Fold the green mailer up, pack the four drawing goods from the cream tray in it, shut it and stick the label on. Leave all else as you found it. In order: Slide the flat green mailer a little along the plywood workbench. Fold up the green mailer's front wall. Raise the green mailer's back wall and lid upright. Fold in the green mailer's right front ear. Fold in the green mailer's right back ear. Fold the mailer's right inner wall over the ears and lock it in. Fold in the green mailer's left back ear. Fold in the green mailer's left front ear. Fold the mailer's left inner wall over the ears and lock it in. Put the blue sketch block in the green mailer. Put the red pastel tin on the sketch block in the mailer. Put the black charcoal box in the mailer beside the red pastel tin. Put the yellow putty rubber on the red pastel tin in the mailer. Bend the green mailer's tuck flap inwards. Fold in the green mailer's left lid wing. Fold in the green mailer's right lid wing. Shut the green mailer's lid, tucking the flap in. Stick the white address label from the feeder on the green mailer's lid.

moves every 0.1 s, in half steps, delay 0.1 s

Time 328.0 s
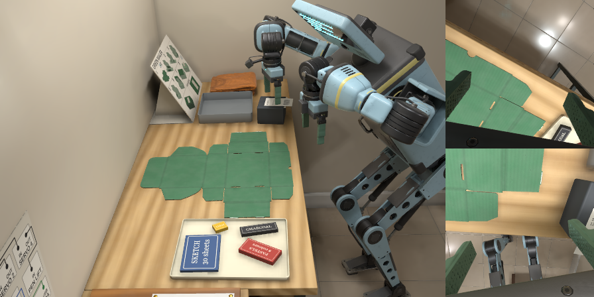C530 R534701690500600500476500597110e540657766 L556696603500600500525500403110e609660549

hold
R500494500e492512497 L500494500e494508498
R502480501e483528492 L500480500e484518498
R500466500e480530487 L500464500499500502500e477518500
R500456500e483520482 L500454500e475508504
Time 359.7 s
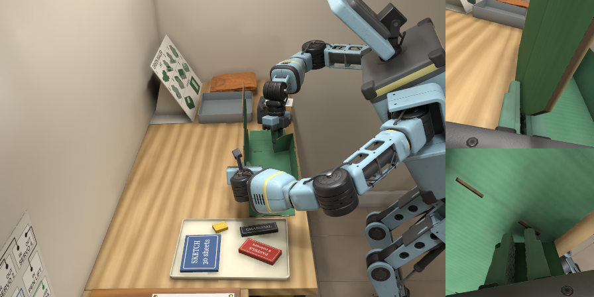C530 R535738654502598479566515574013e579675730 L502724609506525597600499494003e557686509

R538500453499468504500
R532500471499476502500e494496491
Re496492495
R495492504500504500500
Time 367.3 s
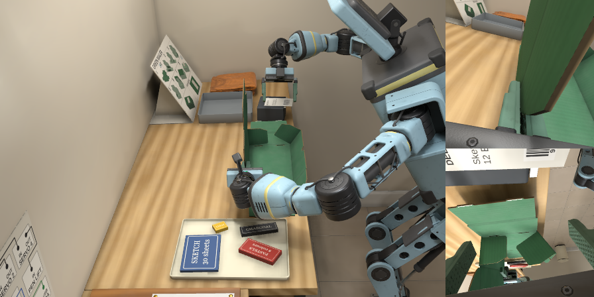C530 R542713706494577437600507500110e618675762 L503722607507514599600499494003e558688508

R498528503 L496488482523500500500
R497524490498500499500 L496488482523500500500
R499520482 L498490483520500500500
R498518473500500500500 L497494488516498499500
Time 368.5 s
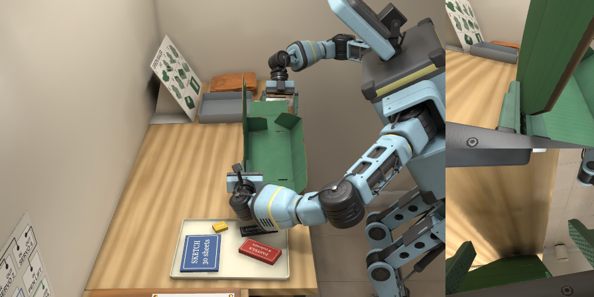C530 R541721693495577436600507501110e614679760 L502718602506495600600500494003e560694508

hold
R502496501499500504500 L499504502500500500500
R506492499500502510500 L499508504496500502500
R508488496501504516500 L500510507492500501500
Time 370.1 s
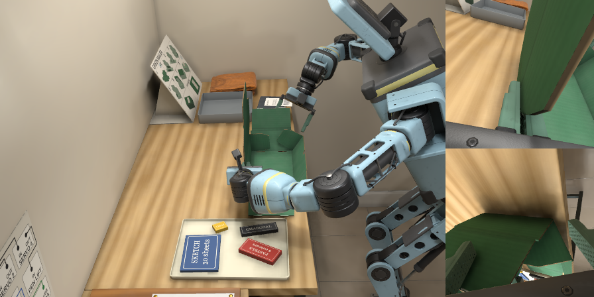C530 R546723672451576458587545480110e617680761 L503724609507524597600498493003e557687509

R502500447512524504500
R496500449512522504500
R486502455512518504500e420504443
R469502464515506504500 Le497492500
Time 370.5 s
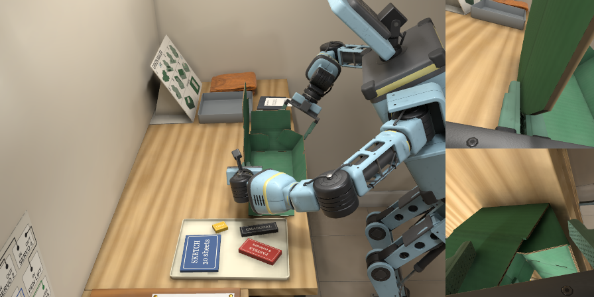C530 R546722661443578474581550469110e601684751 L503724609507524597600499493003e557687509

R455502474518494503500
R447504480519484502500 L500504500
R450506480521476496500
R462512474526464485500
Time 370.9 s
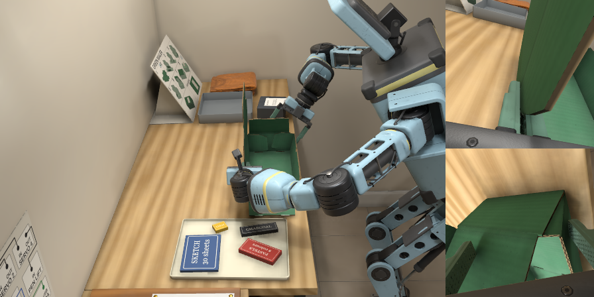C530 R537723656442579481582555481110e589682742 L502724609506525597600499494003e556685509

R476520469530456473500
R485532476527458458500
R492542487523462450500
R507540508521458456500
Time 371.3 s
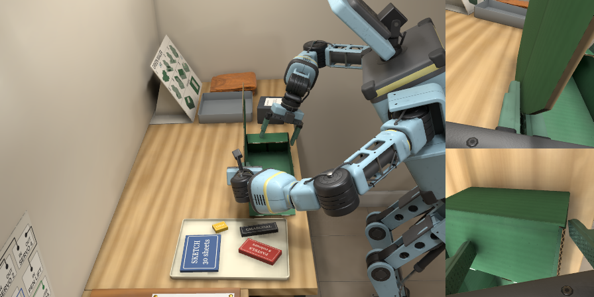C530 R533728651468594486593534516110e580675732 L502724608505525597600500495003e557685509

R518534526520448470500
R515528536518440489500
R504524538518436503500
R488518536519438512500
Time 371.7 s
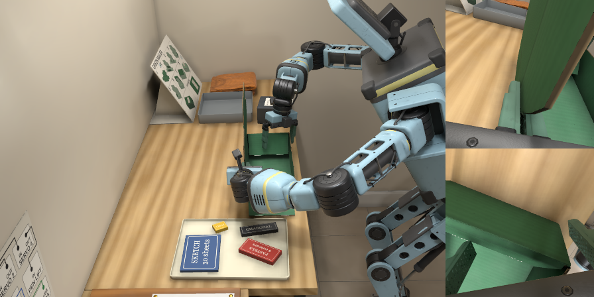C530 R535734656487599493582514555110e577675728 L502724609506525597600499494003e557685509

R476514532518438516500
R470512527520440520500
R464510525522440521500
R457504520525442524500e498482499
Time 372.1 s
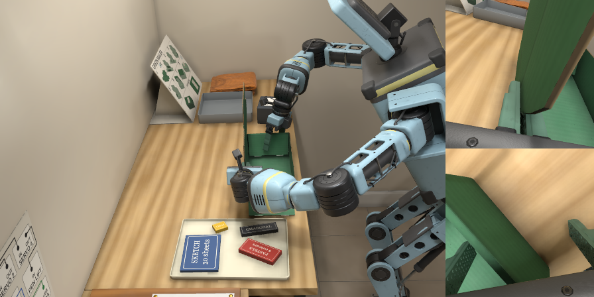C530 R530737662476597498546513588110e579674731 L502724609506525597600499494003e557685509

R454498515525446524500
R462496511521456518500
R471496508516468512500
R485498504510484507500
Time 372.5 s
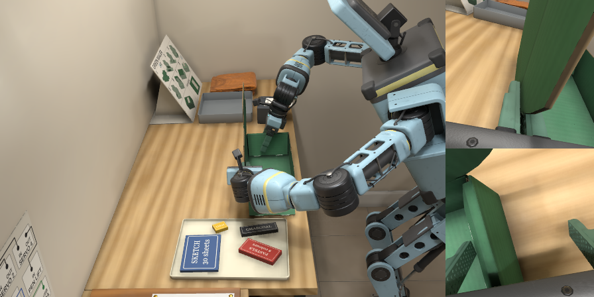C530 R521736665461592501509502600110e579671731 L502724609505525597600499495003e557686509

R494500501
hold
hold
R499502502500500500460
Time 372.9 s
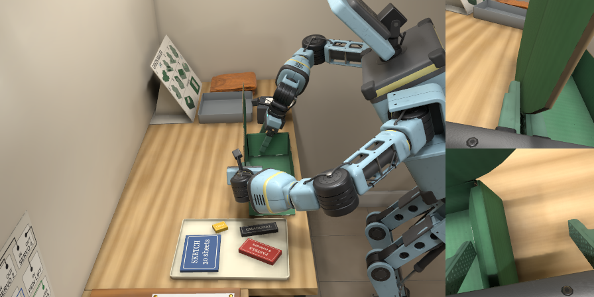C530 R520736665459591502504500600110e579670731 L502724609505525597600499495003e557686509

R499502502500500500460
R499500502500502500460
R500500500500502500460
R501500506503500500460
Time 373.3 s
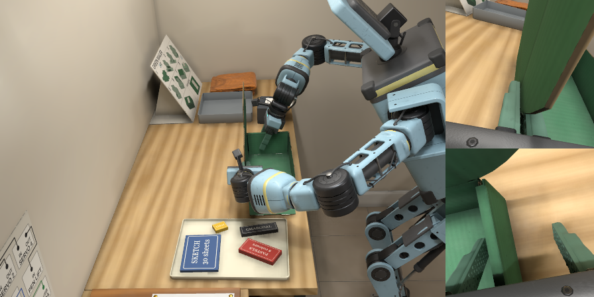C530 R520736664459591501504501600068e579670730 L503724610506524597600499494003e557686509

R502504511503500500460
R501506516504502498460
R501506518504502498467
L493504482
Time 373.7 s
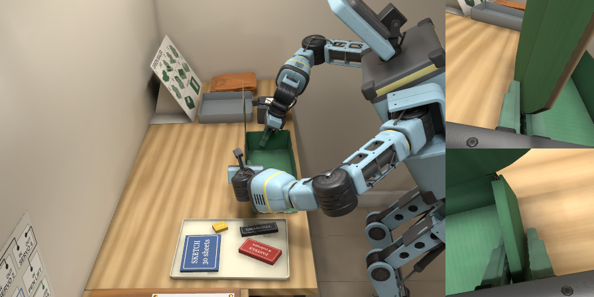C530 R520735663459591499503502600012e579670730 L503724611506523597600499494003e556686510

hold
R500504517
R499502514
R500502510
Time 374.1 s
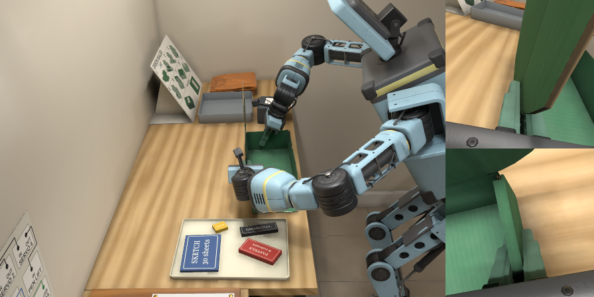C530 R520736663459591501503500600009e578670730 L503724611506524597600499494003e556686510

R501502506
R499500502498504499500
R498500499
R498498496
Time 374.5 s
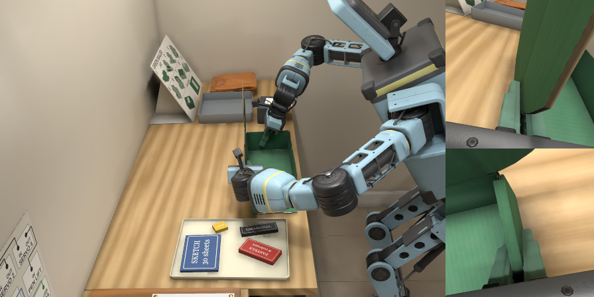C530 R520736662459591502503500600009e578670729 L503724610506524597600499494003e556686510

R499498494498504499500
R499498494
R500498497
hold
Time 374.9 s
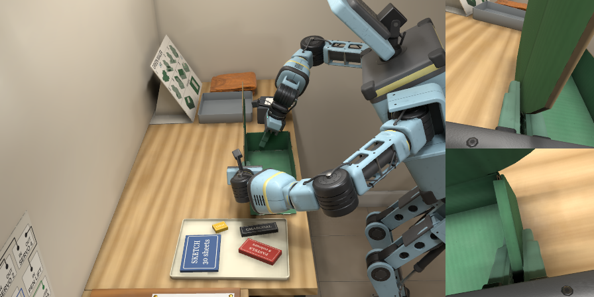C530 R520736661459591502504500600009e577670727 L502724609506524597600499494003e556686509

hold
R500504500498502499508
R500512500
R499522502
R500530503
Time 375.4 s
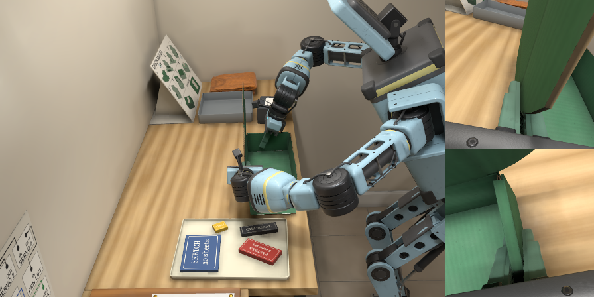C530 R520736661459591501505501600009e577670727 L502724609505525597600499494003e556686509

R499540504
R501544506
R501544506
R500544507501502498508
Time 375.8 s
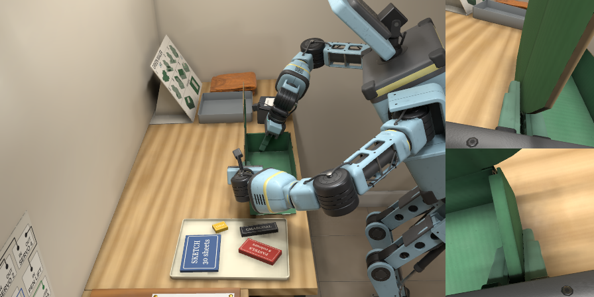C530 R520740661459591501504501600010e577672727 L503724609505525597600500495003e556686509

R500544507
hold
hold
R497540508
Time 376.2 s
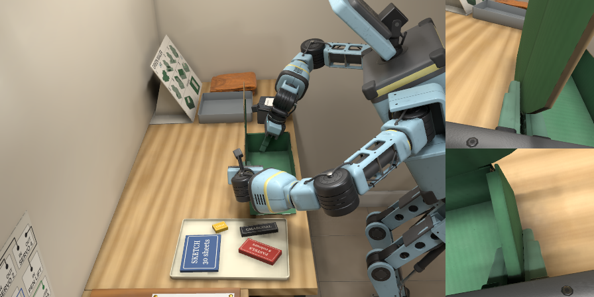C530 R520740661461592501505501600010e577673727 L503724609505525597600500495003e556686509

hold
hold
R497540508500502503490 L495502496500502500511
hold
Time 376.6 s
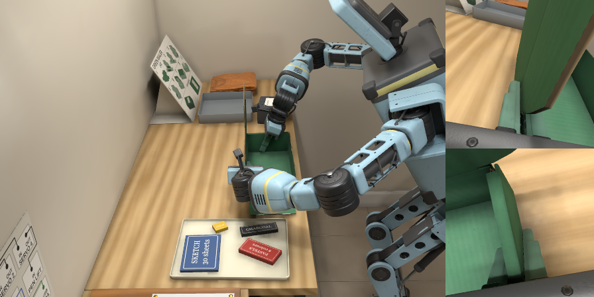C530 R520740661461592501505501600010e577673727 L503724609505525597600500494004e556686509

L493496490
L491494478498500499500
L490490447
L489488417500500500500
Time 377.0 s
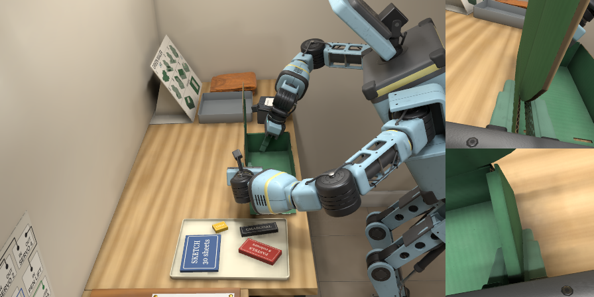C530 R520740661461592501505501600009e577673727 L502723605506525597600500494014e557685508

L487488403500500503500
L486492412498502509500
L482500444493510530500
L480512473487516550500
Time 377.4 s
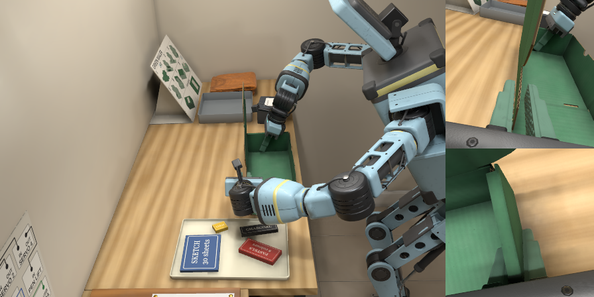C530 R520740661461592501505501600009e577673727 L500721585505527596600506493014e564683501

L478516489484520561500e494490505
L477518490482520564500e495488504
L474516491482520564500e495492504
L476516492482520564500e501492498
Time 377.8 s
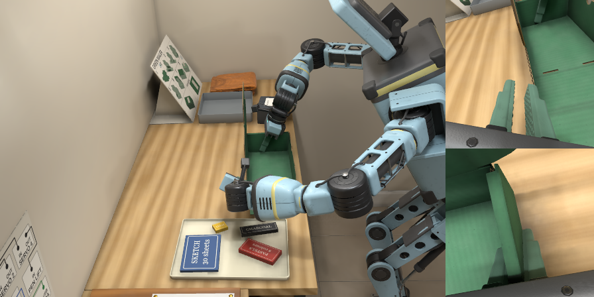C530 R520740661461592501505501600009e577673727 L497724582504541591585547476014e563681501

L479520494482520564500
L481526498480520563500
L484530508477522560500
L490534517475522556500
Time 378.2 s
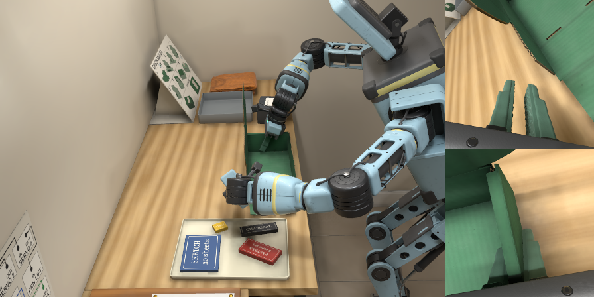C530 R520740661461592501505501600009e577673727 L493728581495554584550575455014e563681501

L495532536481516538500
L503528552490508520500
L522520547496504512500
L542514527499502514500
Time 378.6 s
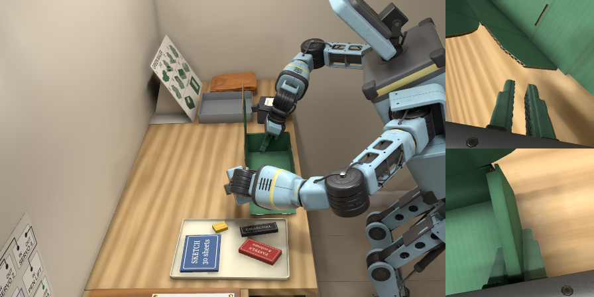C530 R520740661461592501505501600009e577673727 L494734589489561578524578442014e561681503

L557506508499502524500
L562504504499506534500e548486456
L551504508493506532500e528472473
L535504516485504526500e512474487
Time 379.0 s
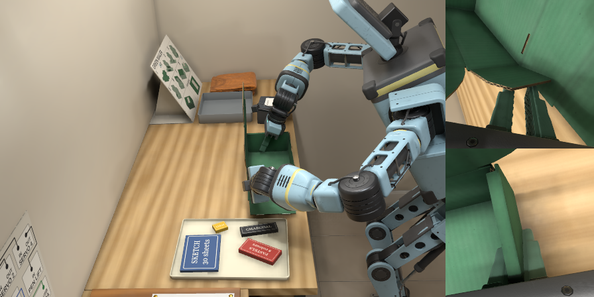C530 R520740661461592501505501600009e577673727 L506735591479559578506580441014e569680496

L527502520482504524500e504480495
L527504520482504521500e496484502
L524504528475502516500e483482510
L518504536470500513500
